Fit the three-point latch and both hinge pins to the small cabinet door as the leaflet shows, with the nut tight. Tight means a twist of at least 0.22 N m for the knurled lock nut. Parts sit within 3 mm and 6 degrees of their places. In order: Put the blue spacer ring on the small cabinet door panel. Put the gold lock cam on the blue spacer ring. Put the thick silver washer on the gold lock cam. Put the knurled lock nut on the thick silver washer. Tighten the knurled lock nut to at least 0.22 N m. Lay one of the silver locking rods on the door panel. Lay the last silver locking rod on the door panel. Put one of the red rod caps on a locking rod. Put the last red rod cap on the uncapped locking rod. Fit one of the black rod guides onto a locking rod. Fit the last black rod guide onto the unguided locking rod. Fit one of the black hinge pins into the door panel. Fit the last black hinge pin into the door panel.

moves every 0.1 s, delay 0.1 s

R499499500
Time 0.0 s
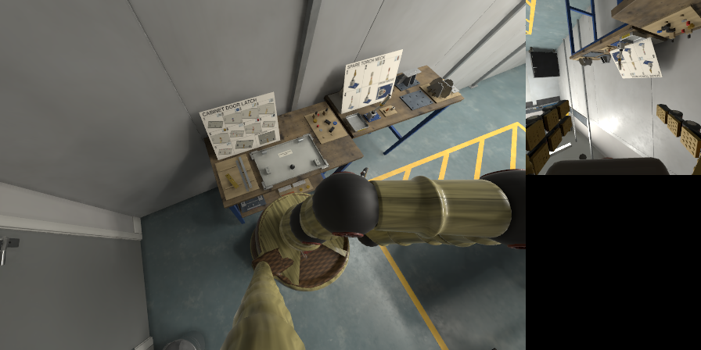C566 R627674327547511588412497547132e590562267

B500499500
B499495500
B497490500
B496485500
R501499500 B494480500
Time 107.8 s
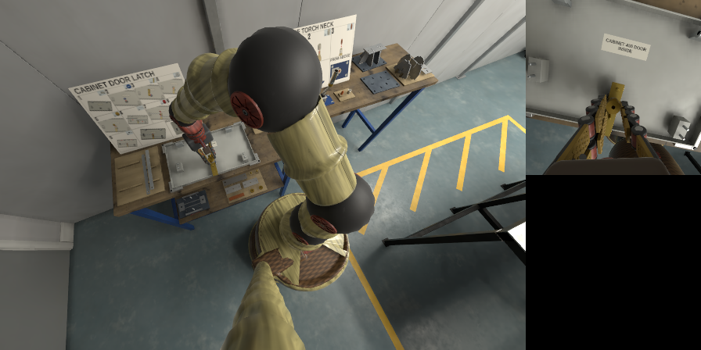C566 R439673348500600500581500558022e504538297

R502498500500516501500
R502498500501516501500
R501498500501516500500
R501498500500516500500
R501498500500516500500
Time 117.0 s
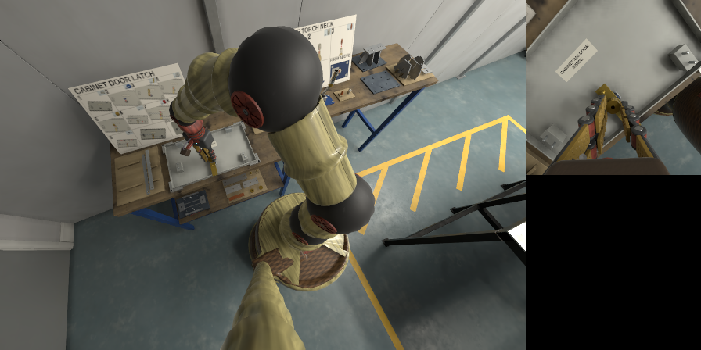C566 R440673348500600499594499465022e504538297

R501498500500513501500
R501498500500509500500
R501498500500506500500
R501498500501506500500
R502498500500506501500
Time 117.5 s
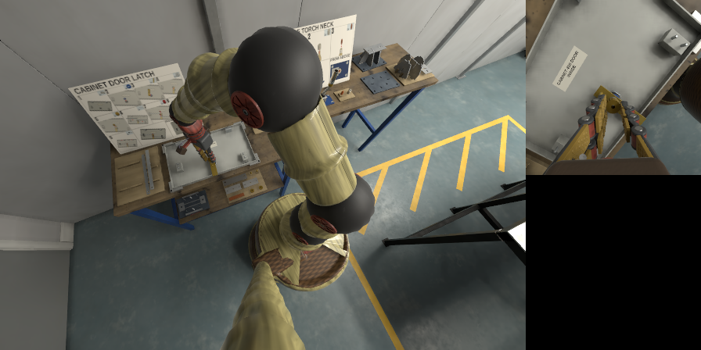C566 R440673347500600499585499447022e504538297

R502498500500507500500
R502498500500510500500
R502498500501513500500
R502498500501512500500
R502498500500509500500
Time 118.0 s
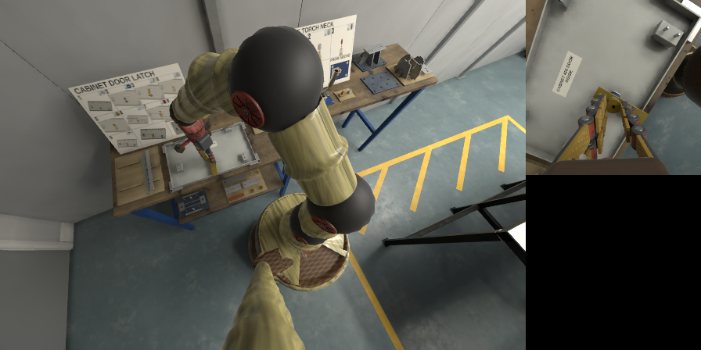C566 R440673347500600499576500435022e504537297

R502498500500507500500
R501498500500498500500
hold
hold
hold
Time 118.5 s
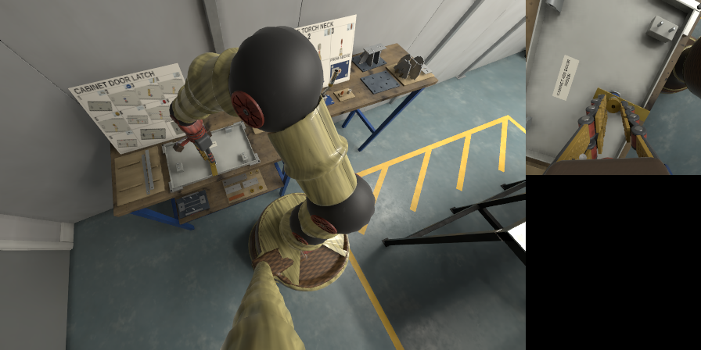C566 R439673347500600499573500432022e504537297

hold
R502498500501499500511
hold
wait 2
R502498500500499500500
hold
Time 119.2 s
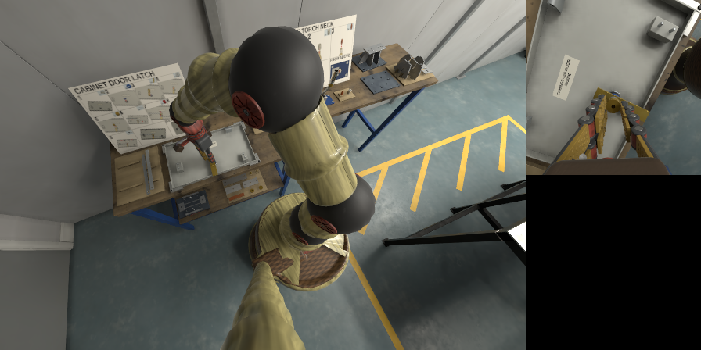C566 R440672347500600500573500432026e504537297

R501499499
hold
hold
hold
R500493499501499501500
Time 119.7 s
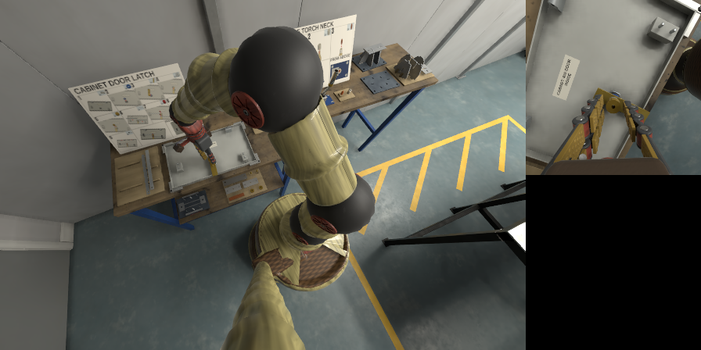C566 R439673347500600499574500432033e504537297

R497487498502498503489
R487481496504494507500
R476481494507489511500
R465484492512484515500
R458490489515480517500
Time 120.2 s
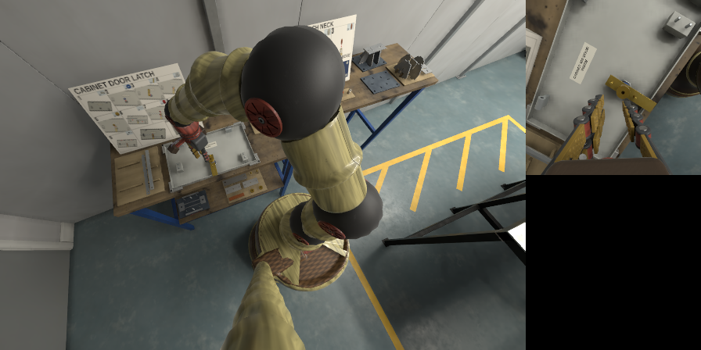C566 R432666346488599507580514442028e508535292

R451493487516477515500
R446494487515476512500
R442496486512475507500
R441498485509474501500
R442501485505473493500
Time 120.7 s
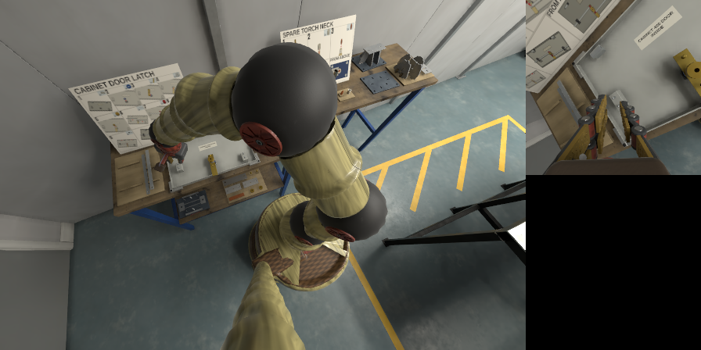C566 R405663339464591519591539485022e506536288

R445503485502474487500
R450504486498476482500
R457506487495479479500
R465508489494482480500
R473511491494486484500
